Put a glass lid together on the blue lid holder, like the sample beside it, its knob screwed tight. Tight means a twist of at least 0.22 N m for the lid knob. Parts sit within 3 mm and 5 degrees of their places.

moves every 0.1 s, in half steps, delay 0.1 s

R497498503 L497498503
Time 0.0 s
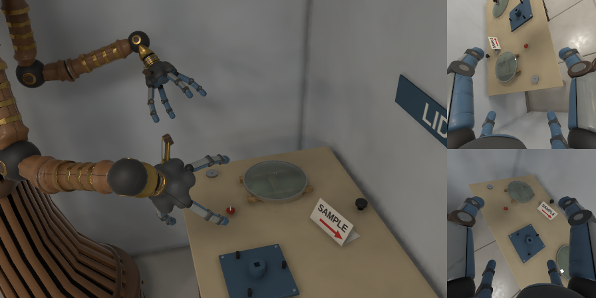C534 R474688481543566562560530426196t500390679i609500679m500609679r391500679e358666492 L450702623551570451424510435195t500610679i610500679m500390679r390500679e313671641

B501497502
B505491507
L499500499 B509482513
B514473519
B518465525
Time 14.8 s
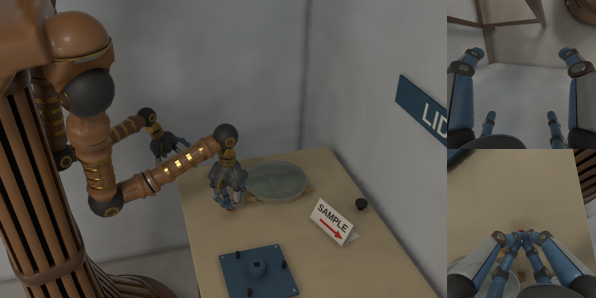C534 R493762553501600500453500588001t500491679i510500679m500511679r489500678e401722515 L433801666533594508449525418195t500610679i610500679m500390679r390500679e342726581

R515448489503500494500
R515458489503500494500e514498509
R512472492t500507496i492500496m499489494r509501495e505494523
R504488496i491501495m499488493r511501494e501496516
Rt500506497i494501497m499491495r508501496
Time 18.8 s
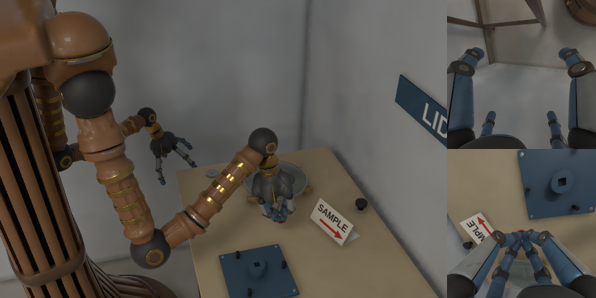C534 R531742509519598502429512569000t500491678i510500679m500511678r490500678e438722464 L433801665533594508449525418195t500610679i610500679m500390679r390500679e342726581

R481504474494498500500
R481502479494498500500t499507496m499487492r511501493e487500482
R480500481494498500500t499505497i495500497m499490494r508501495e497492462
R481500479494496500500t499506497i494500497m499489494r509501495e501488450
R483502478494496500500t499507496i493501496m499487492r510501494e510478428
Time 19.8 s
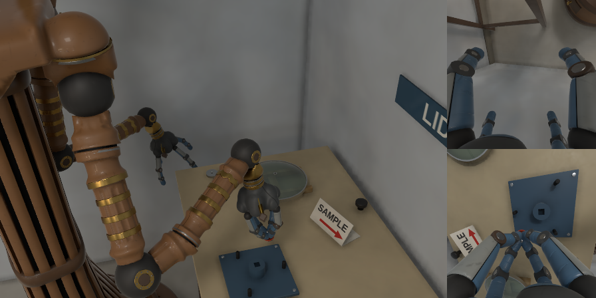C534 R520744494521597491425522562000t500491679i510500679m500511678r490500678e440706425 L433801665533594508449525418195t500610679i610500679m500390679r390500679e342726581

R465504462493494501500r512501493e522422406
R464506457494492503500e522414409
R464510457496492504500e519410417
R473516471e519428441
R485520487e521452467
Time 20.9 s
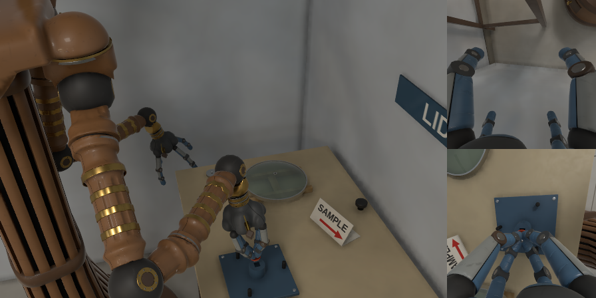C534 R511749483520597487421524557001t500491679i510500679m500511678r490500678e447681400 L433801665533594508449525418195t500610679i610500679m500390679r390500679e342726581

R497498503
R497498506
hold
hold
hold
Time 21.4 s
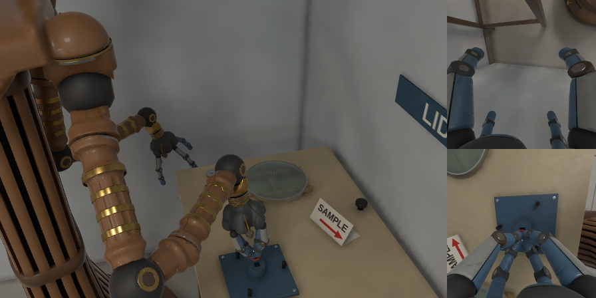C534 R511749483520597487421524557001t500491679i510500679m500511678r490500678e447681401 L433801665533594508449525418195t500610679i610500679m500390679r390500679e342726581

R499500499
R500504500e511492498
R501506501e517488498
R504508502499498501500e517488498
R501508501e513490499
R497508500e509492498
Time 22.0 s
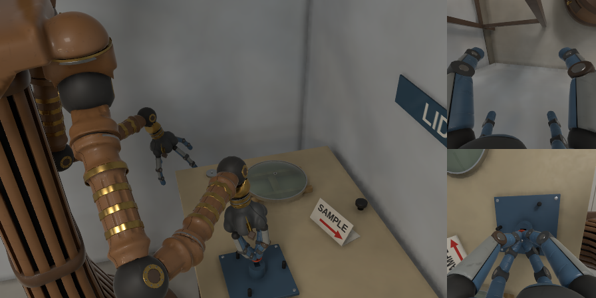C534 R512751483520597486421524556001t500491679i510500679m500511678r490500678e450679400 L433801665533594508449525418195t500610679i610500679m500390679r390500679e342726581

R496508501e507492496
R497508500e509492498
R497510500e512488495
R497510500e514484495
R499506501e517482495
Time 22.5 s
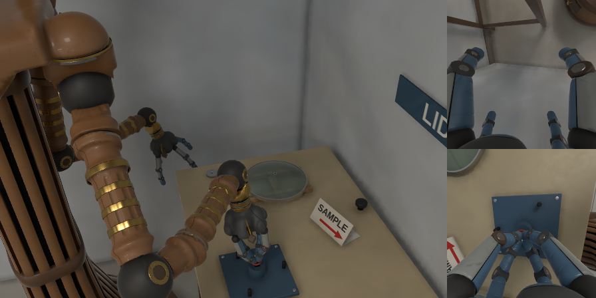C534 R512754483520597486421524556001t500491679i510500679m500511678r490500678e453676399 L433801665533594508449525418195t500610679i610500679m500390679r390500679e342726581

R499502501e519482494
R496500501501508499500e514486495
R494500503503516497500e509492498
R494500503506520497500e507492499
R494500503506524497500t499507495m499488493r510502494e513486496
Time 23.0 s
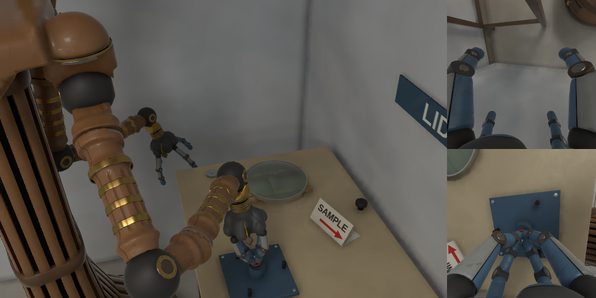C534 R511755484520597487427524564001t500491679i510500679m500511678r490500678e457672398 L433801665533594508449525418195t500610679i610500679m500390679r390500679e342726581

R494498503504526496500t500507496m499489494r509502495e517484498
R494500503504526496500i493500496m499488493r510501494e517484498
R494500503506526497500t499508495i492500495m499486492r511501493e517482498
R496500501507524499500i491501495r512501493e519480497
R499500499507508505500m498485491e527462491
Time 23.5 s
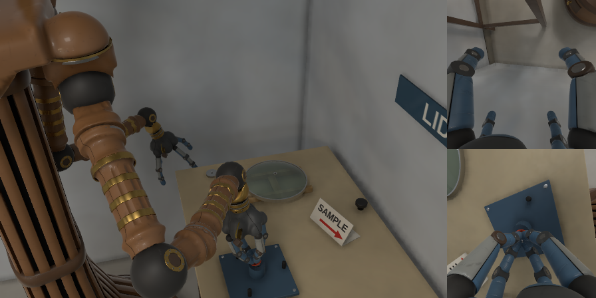C534 R511756484520597487446522581000t500491678i510500679m501511678r490500678e461667397 L433801665533594508449525418195t500610679i610500679m500390679r390500679e342726581

R503500497507490513500t500507496i493501496m498487492r510501494
R506500495509484519500t500505498i494501497m498489494r508500496
R506500495510482520500
R506500495510482520500t500506497
R506500495512484519500
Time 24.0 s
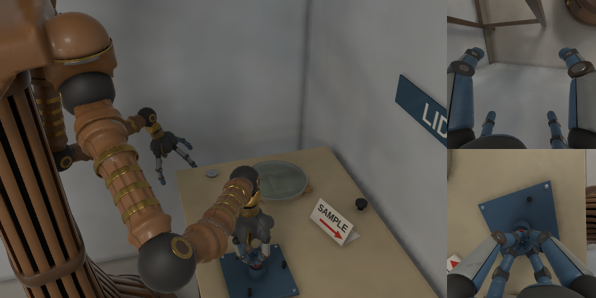C534 R512757483505600496433506574001t500491679i511500679m501511679r490500678e466658395 L433801665533594508449525418195t500610679i610500679m500390679r390500679e342726581

R503502497508488512500
R501502499
R500502500
R497504500
hold
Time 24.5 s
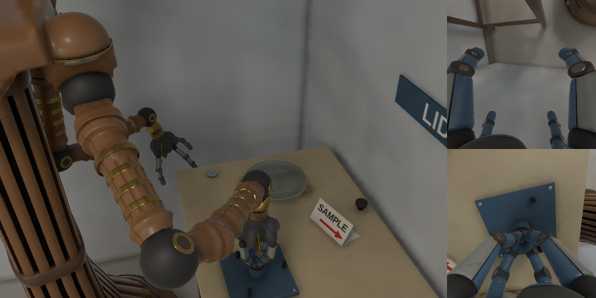C534 R513758483500600500429500571001t500491679i510500679m500511678r490500678e467656395 L433801665533594508449525418195t500610679i610500679m500390679r390500679e342726581

Rt500507496i494502496m498488493r510500494
Rt500508495i493502496m498487492r511500493
Rt500509495i491502495m498486491r512500492
Rt500507496i493501496m499489493r510500494
Rt500502499i497500499m500496498r504500498
R496498501t500499500i501500500m500501500r500500501
R496496501t500498500i502500500m500501500r499500500
Rt500498500i502500500m500502500r498500500
R497496500t500498500i503500500m500502500r498500499
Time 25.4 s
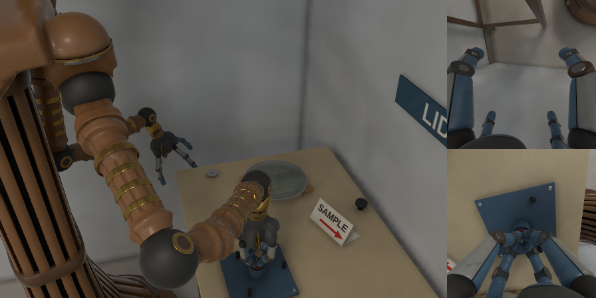C534 R513757483500600500429500571004t500489679i512500679m500513679r488500679e467656395 L433801665533594508449525418195t500610679i610500679m500390679r390500679e342726581

R497490500t500494500i505500500m500505500r495500500
R499480501t500489500i510500500m500510500r489500500
R498472504t500485500i514500500m500515501r484500501
R500460524t500483500i518500500m500518501r481500501
R505450550500502500500t500482500i519500500m500520501r480500501
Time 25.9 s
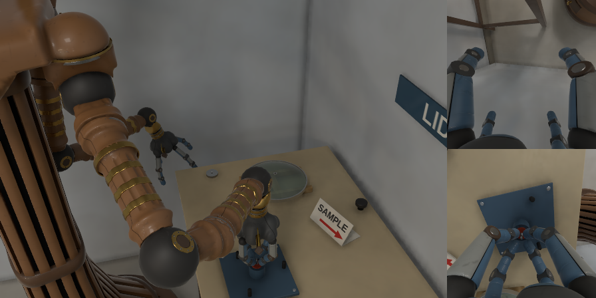C534 R513753483500600500430500571029t500476679i523500679m500524679r476500678e469654395 L433801665533594508449525418195t500610679i610500679m500390679r390500679e342726581

R511456574503506497500t500482500i520500500m500520500r481500500
R513470591505510493500t500482500i520500500m500520500r481500500
R513484600507514490500t500482500i520500500m500520500r481500500
R514492601510516491500t500482500i519500500m500519500r480500500
R516496600512518489500t500482500i519500500m500519500r480500500
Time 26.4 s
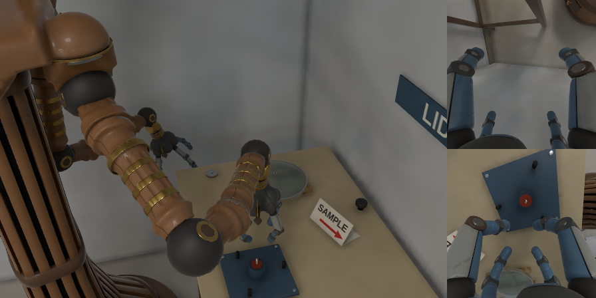C534 R517744506505600504436500577086t500448679i551500679m500553679r448500679e481662407 L433801665533594508449525418195t500610679i610500679m500390679r390500679e342726581

R513498600513518488500t500482500i519500500m500519500r481500500
R511498601513518488500t500482500i519500500m500519500r481500500
R513498602513518488500t500482500i519500500m500519500r481500500
R514500601515518489500t500482500i519500500m500519500r481500500
R514502601515518489500t500482500i519500500m500519500r481500500
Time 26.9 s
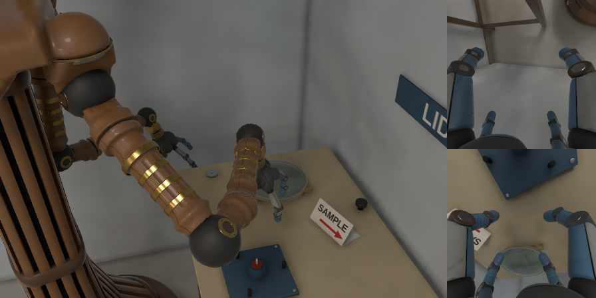C534 R522744535516598513451496587142t500420679i579500679m500581679r419500679e488676426 L433801665533594508449525418195t500610679i610500679m500390679r390500679e342726581

R514502601516518488500t500483500i519500500m500519500r481500500
R513504600516518488500t500484500i519500500m500518500r482500500
R513506600516518488500t500485499i516500499m500514499r486500499
R514508601516516491500t500490500i509500500
R514510595514514492500t500495500i504500500
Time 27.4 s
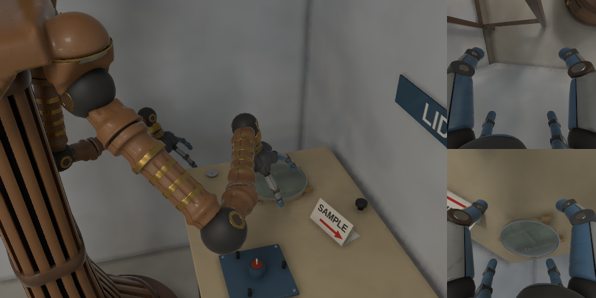C534 R527746563527593523466487593196t500393679i608500679m500608679r392500679e491688447 L433801665533594508449525418195t500610679i610500679m500390679r390500679e342726581

R515510590512510492500t500498500r499500500
R511508571507506493500t500500499
R506504548504502496500t500501500
R503502524
hold
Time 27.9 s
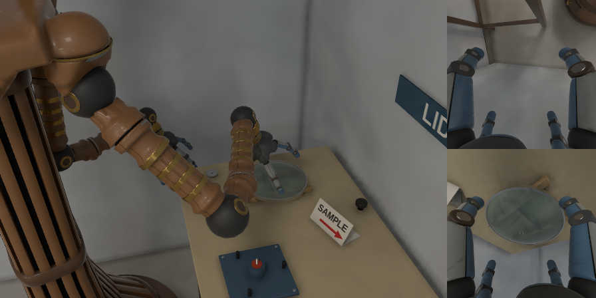C534 R530748583532591527472482594196t500390679i610500679m500609679r390500679e493692461 L433801666533594508449525418195t500610679i610500679m500390679r390500679e342726581

R499498499
Rt500499500
hold
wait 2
R500498497
hold
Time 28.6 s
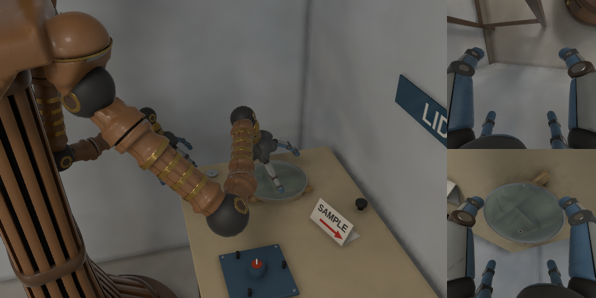C534 R531748583533590527472482594196t500390679i610500679m500609679r390500679e493692461 L433801666533594508449525418195t500610679i610500679m500390679r390500679e342726581

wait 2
Rt500499499i501500499m500502499r499500499
Rt500493495i508500496m500508496r492500496
Rt500482488i518500490m500518490r482500490
Rt500476484i524500486m500524486r475500486
Rt500480485i521500486m500522486r478500486
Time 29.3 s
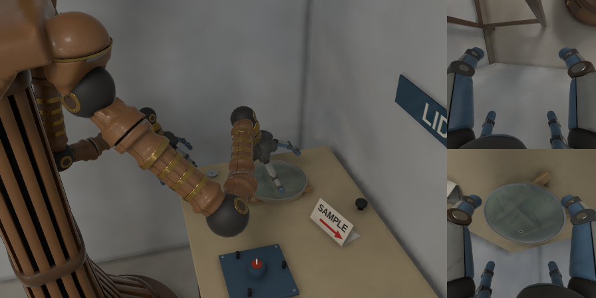C534 R531748583533590527472482594196t500378671i621500673m500620673r380500673e493692461 L433801666533594508449525418195t500610679i610500679m500390679r390500679e342726581

hold
hold
hold
Rt500500499
R503500503499500501500
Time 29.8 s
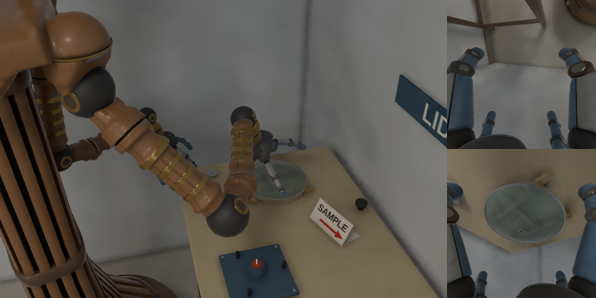C534 R531748583533590527472482594196t500363659i637500662m500638662r362500662e493692461 L433801666533594508449525418195t500610679i610500679m500390679r390500679e342726581

R509500510495500507500
R516504518490500512500
R520512519482500519500
R519520518479500525500
R514528515479500527500
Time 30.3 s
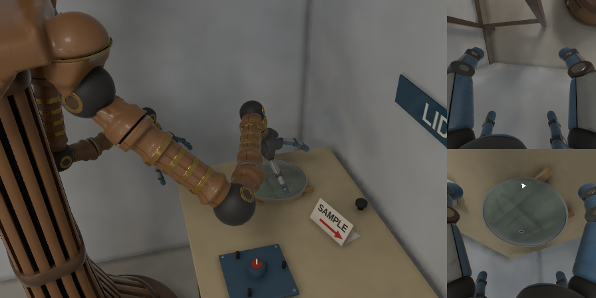C534 R535751586522596518474488596196t500363659i637500662m500638662r362500662e501687474 L433801665533594508449525418195t500610679i610500679m500390679r390500679e342726581

R509534510478500526500
R505540506479500525500
R503546503487500518500e510486556
R500550500494500508500
R497546497
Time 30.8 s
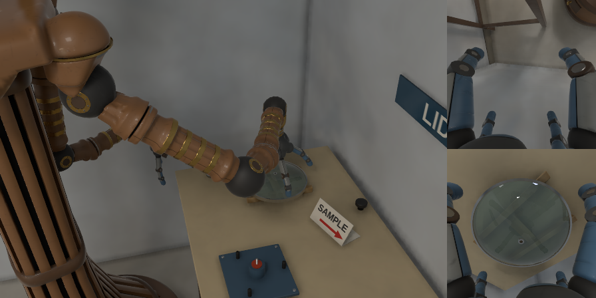C534 R536763588500600500475500597196t500363659i637500662m500638662r362500662e504683489 L433801666533594508449525418195t500610679i610500679m500390679r390500679e342726581

R497534497
R499518499
hold
R497500500
hold
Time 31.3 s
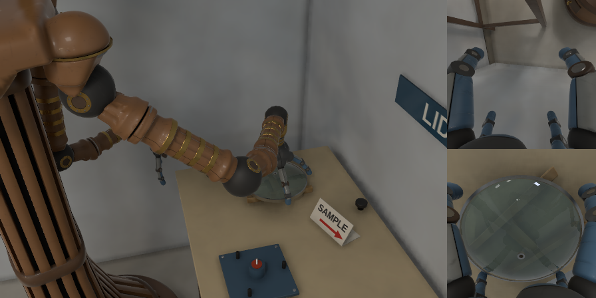C534 R536769588500600500475500597196t500363659i637500662m500638662r362500662e503685490 L433801666533594508449525418195t500610679i610500679m500390679r390500679e342726581

hold
R501498501t500505505i494500503m500494503r506500503
R503498503
Ri494500503m500494503r506500503
R500498500t500503503i495500503m500494503r506500503
Rt500503502i495500503m500495503r505500503
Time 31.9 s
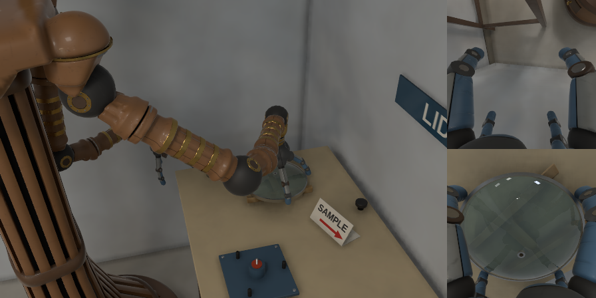C534 R537769589500600500475500597196t500368663i631500665m500633664r367500664e503685491 L433801666533594508449525418195t500610679i610500679m500390679r390500679e342726581

Rt500504504i501500500m500495503r505500503
Rt500505504i501500499m500495504r502500501
R499496499t500501500i499500500m500499501
R499490499t500506502i487500506m500488505r511500505
R499484499t500513505i477500510m500476509r523500510
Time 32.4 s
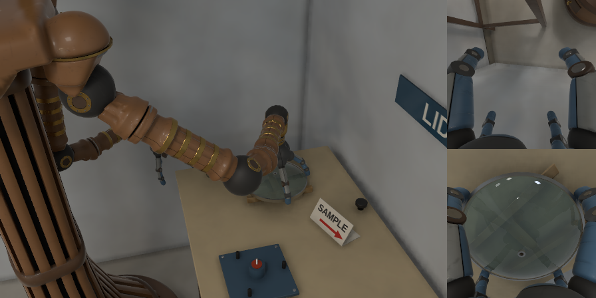C534 R537769589500600500475499597196t500371666i629500666m500628668r372500667e503685490 L433801666533594508449525418195t500610679i610500679m500390679r390500679e342726581

R499474499t500519508i470500512m500468511r531500512
R496460496i472500511m500471510
R492442483
R490426466e514482462
R487432441500504500500m499471510e510488442
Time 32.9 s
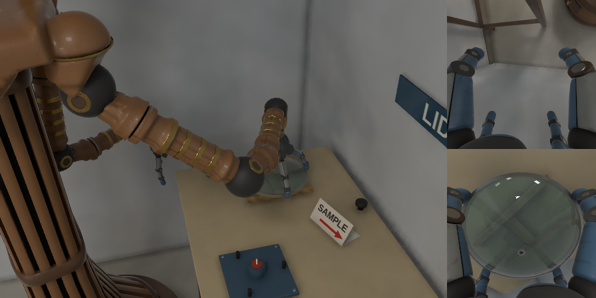C534 R536757585500600501475499597196t500373666i628500667m501625668r374500668e505682484 L433801666533594508449525418195t500610679i610500679m500390679r390500679e342726581

R481448420e495500426
R477466407499504501500e484510417
R476478403499506501500e477512415
R474490401e470512417
R476494400497504503500e464510416
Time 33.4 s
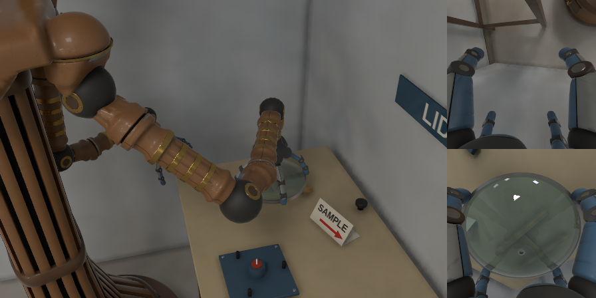C534 R530749560501600501479499598196t500373666i627500667m500625668r374500668e499685460 L433801665533594508449525418195t500610679i610500679m500390679r390500679e342726581

R476496400497506503500e461510419
R474498401499506501500e457508420
R474498401499504501500e454502420
R474496401497504503500e452498422
R476496403497506503500e451496423
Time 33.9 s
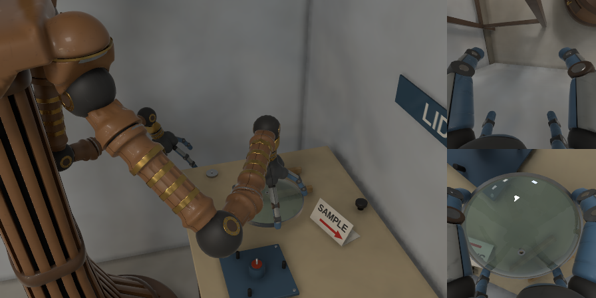C534 R524748533501600501484499599196t500373666i627500667m500625668r374500668e485687435 L433801665533594508449525418195t500610679i610500679m500390679r390500679e342726581

R476498403499506501500e448492426
R476498403499504501500
R476496403499504501500
R476498403497506503500e445474428
R476504403496506501500e460446420
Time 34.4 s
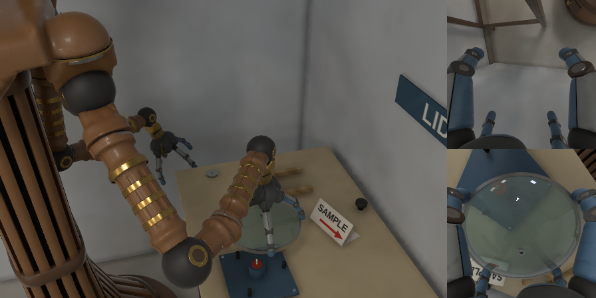C534 R518749506501600501489499599196t500373666i627500667m500625668r374500668e468683413 L433801665533594508449525418195t500610679i610500679m500390679r390500679e342726581

R477512404497504500500e457444423
R478520408499504501500e456446432
R480534428m498472510r529499510e480438445
R487544450e504438463
R493540474e511466485
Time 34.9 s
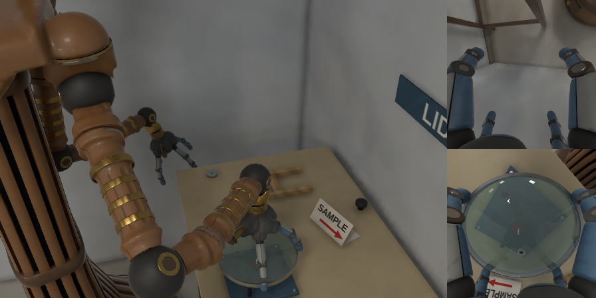C534 R513758484501600500492500600196t500373666i627500667m500625668r374500668e460667397 L433801665533594508449525418195t500610679i610500679m500390679r390500679e342726581

R496528493e504496499
R497512500e501504501
Re501502501
R497494500
hold
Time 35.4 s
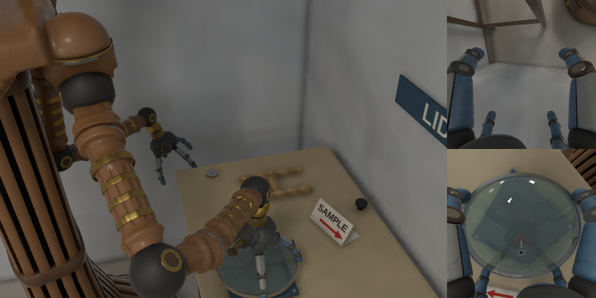C534 R513762483500600500492500600196t500373666i627500667m500625668r374499668e460667396 L433801665533594508449525418195t500610679i610500679m500390679r390500679e342726581

hold
hold
R497494503
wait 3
R499498501
R500502503501500501500
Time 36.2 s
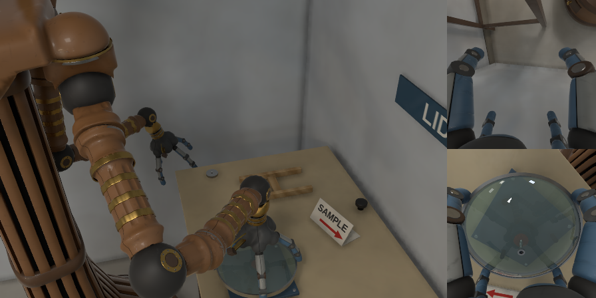C534 R513762483500600500492501600196t500373666i627500667m500625668r374499668e460667397 L433801665533594508449525418195t500610679i610500679m500390679r390500679e342726581

R500504503
R499504501
R496506501
R497506500
R497504500t500519508i473499511m498473510
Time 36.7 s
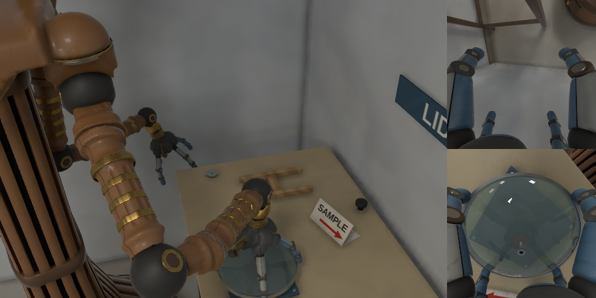C534 R513765483500600500492500600196t500373666i627500667m500625668r374499668e460668397 L433801665533594508449525418195t500610679i610500679m500390679r390500679e342726581

R497504500
R497506500
R499506501
R499504501
R497504500
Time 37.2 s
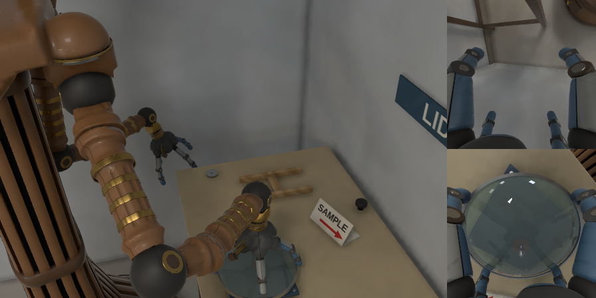C534 R513768483500600500492500600196t500373667i627500667m500625668r374499668e460669398 L433801665533594508449525418195t500610679i610500679m500390679r390500679e342726581

R496504501
R496506501
R497504500
hold
hold
